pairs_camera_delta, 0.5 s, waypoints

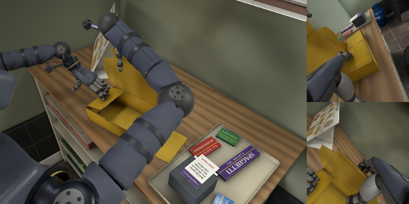R -101 -156 922, -1 73 68, 41 -62 67, 79, tips 15 -1 124, 21 93 126, 4 94 125, -12 94 121, -28 95 107. L -283 -26 1065, 3 77 64, -90 -26 35, 96, tips 16 37 106, 21 -130 107, 5 -129 109, -12 -131 104, -31 -125 83. Base. Camera 1653, 3 -75 -66

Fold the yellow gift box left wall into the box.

R: position x=-18 y=+18 z=-21 rotation rx=-0.1 ry=-0.1 rz=-0.1 thumb thumb_x=+0 thumb_y=+0 thumb_z=+0 index index_x=+0 index_y=+0 index_z=+0 middle middle_x=+0 middle_y=+0 middle_z=+0 ring ring_x=+0 ring_y=+0 ring_z=+0 little little_x=+0 little_y=+0 little_z=+0 | L: position x=-1 y=+1 z=+1 rotation rx=+0.2 ry=-0.3 rz=+0.3 thumb thumb_x=+0 thumb_y=+0 thumb_z=+0 index index_x=+0 index_y=+0 index_z=+0 middle middle_x=-1 middle_y=+1 middle_z=+0 ring ring_x=+0 ring_y=+1 ring_z=+0 little little_x=+0 little_y=+0 little_z=+0 | base forward=+0 left=+0 turn_left=+0.0
